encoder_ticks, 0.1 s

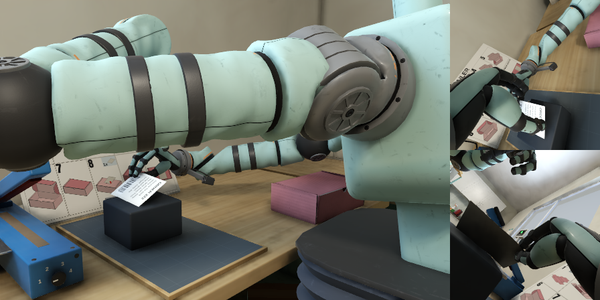R joints 70 9 -54 44 -30 56 54, 558 181 919, 3 89 -46, 2 46 89, 0, tips 13 35 104, 18 43 105, 2 43 105. L joints 45 79 -16 133 107 -78 46, 426 196 1012, 1 -12 -99, -76 64 -9, 54, tips 13 -6 104, 18 -73 105, 3 -73 105. Torso joints 206. Base. Camera -144 616 1118, 69 -70 -17, -71 -70 1
2844,2149,1436,2553,1708,2685,2662,0,13,35,104,18,43,105,2,43,105,2561,2946,1861,3557,3268,1161,2568,54,13,-6,104,18,-73,105,3,-73,105,206,0,0,2048

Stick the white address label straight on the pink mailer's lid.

2838,2152,1443,2569,1712,2678,2663,0,15,48,98,17,35,100,4,36,102,2561,2946,1861,3557,3268,1161,2568,54,13,-7,104,18,-73,105,3,-73,105,206,0,0,2048
